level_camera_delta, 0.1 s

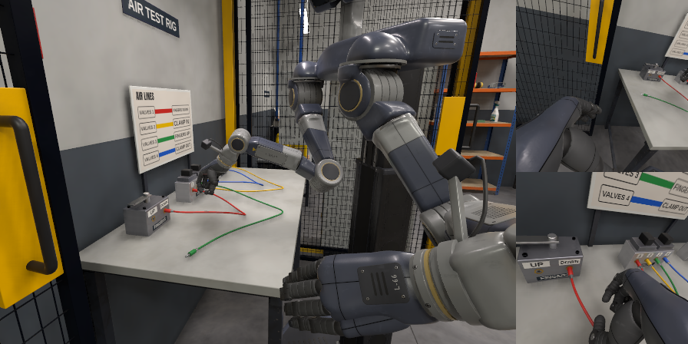R -191 321 903, -23 94 -25, -65 4 76, 11, tips 17 28 106, 18 66 108, 7 44 74, -10 40 66, -21 39 60. L 100 239 313, -1 69 72, 100 0 2, 96, tips 15 12 123, 21 -106 124, 4 -106 125, -13 -107 122, -28 -104 102. Base. Camera 430, 0 26 97, 100 0 0

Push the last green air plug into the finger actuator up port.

R506508441499481502501t500500500i500500501m500500500l500500500 L500500500500500500500 B500500500
